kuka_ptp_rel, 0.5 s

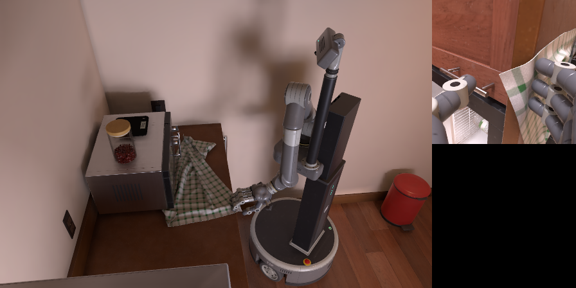R joints -96 33 10 136 -133 60 149, 110 510 895, 51 60 -61, 40 46 79, 75, tips 0 -50 176, 30 49 178, 0 48 178, -30 48 178. Torso joints 754. Camera -479 1373 2166, 50 -58 -64, -77 -64 -1

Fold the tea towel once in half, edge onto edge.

PTP_REL {A1 -0.13, A2 -0.12, A3 0.10, A4 0.26, A5 -0.04, A6 0.31, A7 0.13}
GRIP(72.5)
SET_index({index_x 0.0, index_y -0.9, index_z -1.2})
SET_middle({middle_x 0.0, middle_y -0.9, middle_z -0.9})
